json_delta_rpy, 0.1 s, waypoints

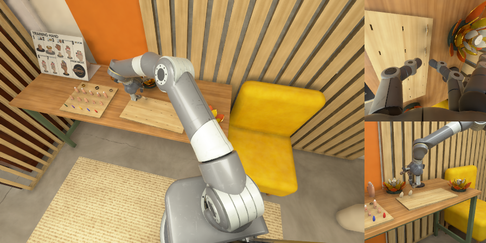R 779 280 119, 33 -18 -93, 83 -42 37, 16, tips 0 -21 175, 30 125 157, 0 19 178, -30 121 160. Base. Head -10 56. Camera 10 145 882, 55 -10 -83, -17 -98 0

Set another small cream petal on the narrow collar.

{"arm": {"position": {"x": 1.7, "y": -1.0, "z": -2.1}, "rotation": {"roll": 0.2, "pitch": -0.4, "yaw": 0.6}, "grip": 0.10, "thumb": {"thumb_x": 0.0, "thumb_y": -0.1, "thumb_z": 0.0}, "index": {"index_x": 0.0, "index_y": -0.1, "index_z": 0.1}, "middle": {"middle_x": 0.0, "middle_y": -0.1, "middle_z": 0.0}, "ring": {"ring_x": 0.0, "ring_y": 4.2, "ring_z": -3.4}}, "base": {"forward": 0.1, "left": 0.0, "turn_left": 0.0}, "head": {"pan": -0.1, "tilt": 0.0}}
